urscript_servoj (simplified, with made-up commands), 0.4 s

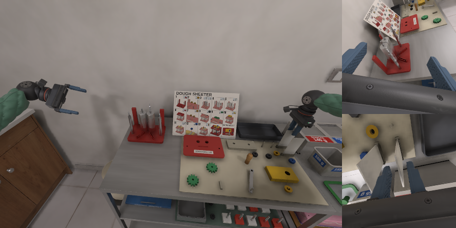R joints 63 89 -76 90 90 -77 -72, 611 -815 1007, 0 0 -100, 96 -29 0, 28. L joints 58 51 -48 82 136 -80 71, 847 296 1198, -11 -94 -31, -79 28 -55, 110. Torso joints 796. Base. Camera 148 -20 1571, 79 -16 -59, -20 -98 0
right: servoj([1.1033, 1.5535, -1.3273, 1.5650, 1.5672, -1.3407, -1.2618])
right: rq_move(189)
left: servoj([1.0116, 0.8815, -0.8296, 1.4313, 2.3792, -1.4021, 1.2445])
left: rq_move(0)
set_torso([0.796])
set_base([0.000, 0.000, 0.0000])

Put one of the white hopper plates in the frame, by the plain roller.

right: servoj([1.0930, 1.5505, -1.3314, 1.5620, 1.5619, -1.3213, -1.2607])
right: rq_move(254)
